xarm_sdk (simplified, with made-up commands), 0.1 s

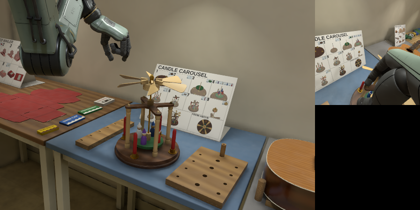R 631 202 350, 30 11 -95, 45 -89 4, 16, tips 20 31 148, 20 81 150, 8 52 89, -13 48 80. Base. Camera -186 -415 527, 83 44 -34, 49 -87 7
arm.set_servo_cartesian([631.4, 202.3, 349.9, 177.8, -18.4, 27.7])
arm.set_gripper_position(120)
arm.move_thumb(19.5, 31.5, 148.4)
arm.move_index(20.0, 81.2, 150.2)
arm.move_middle(8.3, 52.5, 89.1)
arm.move_ring(-13.2, 48.4, 79.7)
base.move(0.0, 0.0, 0.0)

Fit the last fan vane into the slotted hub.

finish()
